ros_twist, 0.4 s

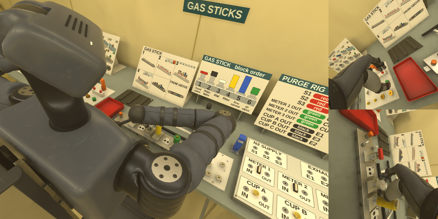R 392 18 920, 28 -30 -91, 73 69 0, 26, tips 15 26 124, 24 66 125, 7 66 125, -10 43 56, -22 42 51. L 400 391 1034, 0 0 -100, -100 -1 0, 43, tips 15 -18 125, 23 -76 126, 6 -75 125, -10 -40 66, -21 -39 59. Base. Camera -71 -277 1520, 68 32 -66, 49 -87 8

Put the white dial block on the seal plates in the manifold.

right_twist: {linear: {x: 0.000, y: 0.000, z: 0.000}, angular: {x: 0.00, y: 0.00, z: 0.00}}
right_gripper: {position: 0.034}
right_thumb: {thumb_x: -0.007, thumb_y: -0.080, thumb_z: 0.023}
right_index: {index_x: 0.005, index_y: 0.049, index_z: 0.011}
right_middle: {middle_x: 0.002, middle_y: 0.043, middle_z: 0.014}
right_ring: {ring_x: 0.000, ring_y: 0.000, ring_z: 0.000}
right_little: {little_x: 0.000, little_y: 0.000, little_z: 0.000}
left_twist: {linear: {x: 0.000, y: 0.000, z: 0.000}, angular: {x: 0.00, y: 0.00, z: 0.00}}
left_gripper: {position: 0.043}
left_thumb: {thumb_x: 0.000, thumb_y: 0.000, thumb_z: 0.000}
left_index: {index_x: 0.000, index_y: 0.000, index_z: 0.000}
left_middle: {middle_x: 0.000, middle_y: 0.000, middle_z: 0.000}
left_ring: {ring_x: 0.000, ring_y: 0.000, ring_z: 0.000}
left_little: {little_x: 0.000, little_y: 0.000, little_z: 0.000}
cmd_vel: {linear: {x: 0.000, y: 0.000}, angular: {z: 0.000}}
